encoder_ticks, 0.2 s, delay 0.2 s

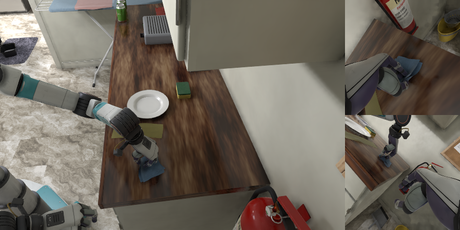R joints 81 25 -93 95 -117 29 -160, 541 121 68, 15 27 -95, 45 84 31, 32, tips 15 24 122, 23 71 123, 6 71 123, -9 32 78, -18 32 70. L joints 32 41 -9 95 32 -105 37, 516 389 24, -30 -14 -95, -81 -48 32, 13, tips 15 -35 121, 23 -62 122, 6 -64 122, -8 -29 68, -17 -31 60. Torso joints 440. Camera 897 80 785, -42 55 -72, 79 61 0
2973,2334,985,3134,716,2380,223,32,15,24,122,23,71,123,6,71,123,-9,32,78,-18,32,70,2416,2510,1941,3134,2413,858,2467,13,15,-35,121,23,-62,122,6,-64,122,-8,-29,68,-17,-31,60,440

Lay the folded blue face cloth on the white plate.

2973,2334,985,3133,716,2379,223,32,15,24,122,23,71,123,6,71,123,-9,32,78,-18,33,71,2418,2508,1940,3132,2412,859,2466,16,15,-33,122,24,-63,123,6,-64,122,-8,-30,74,-17,-32,67,440
